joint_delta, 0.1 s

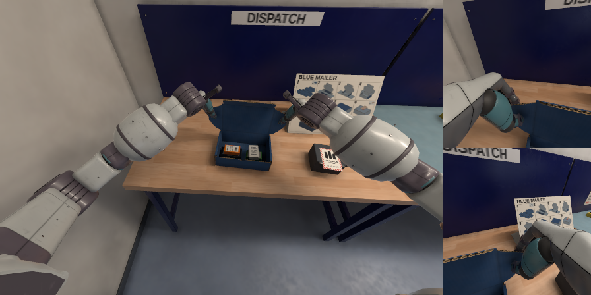R joints 47 50 -48 111 23 -73 98, 729 -239 177, 33 35 -88, 78 -62 4, 9, tips 22 43 153, 30 71 155, 6 73 155. L joints 48 32 -46 105 20 -76 86, 756 81 177, 24 -40 -88, -89 -46 -4, 9, tips 21 -42 153, 30 -71 155, 6 -72 155. Torso joints 568. Base. Camera 105 4 695, 65 3 -76, 5 -100 0

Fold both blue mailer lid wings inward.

R478480521522473437596499t500498500i500494500m500499500 L475477520522459440590498t500501500i500505500m500499500 B500500500
